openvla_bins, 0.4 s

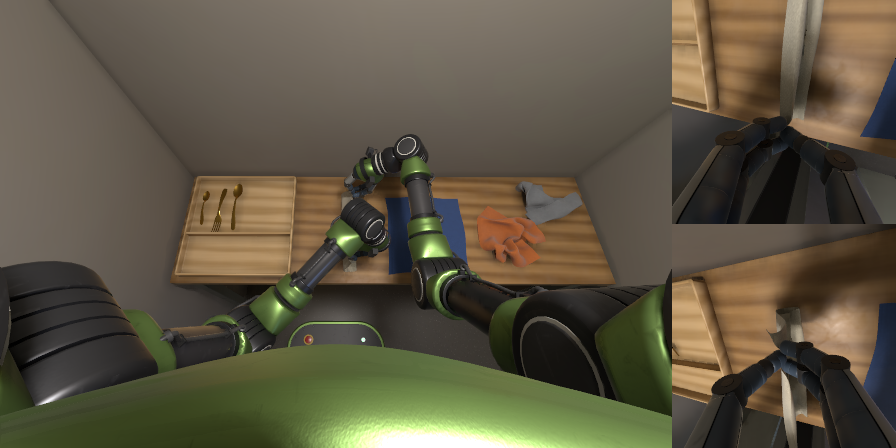R 60 -106 925, -30 39 87, 95 12 28, 0, tips 0 -6 145, 12 4 147, -12 4 147. L 57 87 839, -30 39 87, 95 12 28, 0, tips 0 5 145, 12 -6 147, -12 -1 145. Base. Head 0 66. Camera 916, 0 -41 -91

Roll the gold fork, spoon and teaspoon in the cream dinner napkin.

144 133 142 128 113 135 0 128 128 128 128 128 128 128 128 128 145 135 142 127 113 135 1 128 128 128 128 128 128 128 128 128 128 128 128 128 128
